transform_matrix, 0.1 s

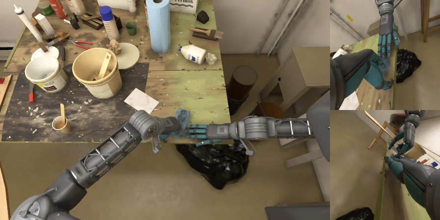R 397 23 766, 14 17 -97, 25 95 20, 29, tips 55 104 74, 27 142 98, 5 154 101, -17 144 98. L 415 187 819, -3 10 -100, -40 91 10, 31, tips 15 -16 124, 15 -81 126, 6 -44 74, -10 -40 66. Base. Camera 145 215 1587, 46 -3 -89, -13 -99 -4
right matrix: -0.957 0.250 0.144 0.397 0.273 0.946 0.173 0.023 -0.093 0.205 -0.974 0.766; gripper: 0.029; thumb: 0.055 0.104 0.074; index: 0.027 0.142 0.098; middle: 0.005 0.154 0.101; ring: -0.017 0.144 0.098
left matrix: -0.917 -0.397 -0.026 0.415 -0.398 0.912 0.096 0.187 -0.014 0.098 -0.995 0.819; gripper: 0.031; thumb: 0.015 -0.016 0.124; index: 0.015 -0.081 0.126; middle: 0.006 -0.044 0.074; ring: -0.010 -0.040 0.066
base: 0.000 0.000 0.000

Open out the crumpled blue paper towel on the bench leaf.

right matrix: -0.960 0.256 0.115 0.392 0.267 0.959 0.097 0.017 -0.085 0.124 -0.989 0.751; gripper: 0.014; thumb: 0.056 0.105 0.074; index: 0.025 0.137 0.103; middle: 0.012 0.127 0.123; ring: -0.018 0.144 0.098
left matrix: -0.922 -0.385 -0.028 0.415 -0.386 0.918 0.094 0.193 -0.010 0.097 -0.995 0.829; gripper: 0.028; index: 0.014 -0.074 0.125; middle: 0.006 -0.043 0.074
